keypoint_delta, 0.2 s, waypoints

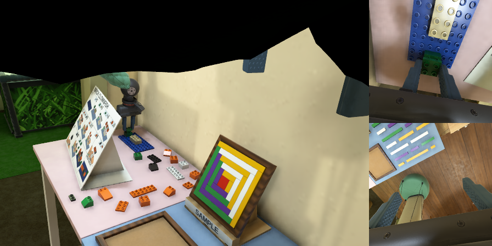R 93 54 249, 0 100 0, 35 0 -94, 110. L -237 622 1425, -5 100 7, -81 0 -58, 31. Base. Camera 672, 2 38 93, 100 -6 0

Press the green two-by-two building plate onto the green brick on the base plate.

R500500500500500500500500500 L500503500525501517475500482 B500500500
